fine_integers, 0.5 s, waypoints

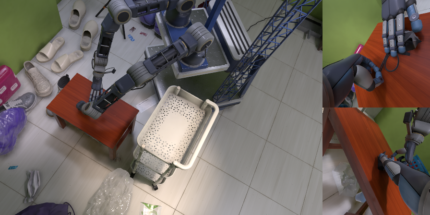R 727 101 334, 6 4 -100, 43 90 6, 25, tips 46 87 62, 22 120 82, 4 129 85, -15 122 81. L 825 212 351, 0 0 -100, -53 85 0, 0, tips 15 -32 91, 16 -43 92, 5 -37 54, -8 -36 48. Camera 794 878 1842, -25 -35 -90, -95 28 16
72652,10141,33398,6880,30149,861,2485,4625,8708,6231,2183,11989,8181,367,12918,8542,-1489,12197,8068,82514,21173,35069,8587,-30217,-42,0,1477,-3159,9053,1602,-4302,9207,548,-3750,5436,-833,-3560,4807

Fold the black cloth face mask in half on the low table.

72589,10381,32072,6856,30272,2804,2271,4727,8748,6180,2283,11991,8179,362,12475,9033,-1492,12070,8206,82527,21137,35119,8446,-30233,76,14,1470,-3511,8889,1704,-3894,8942,548,-3756,5460,-828,-3483,4874
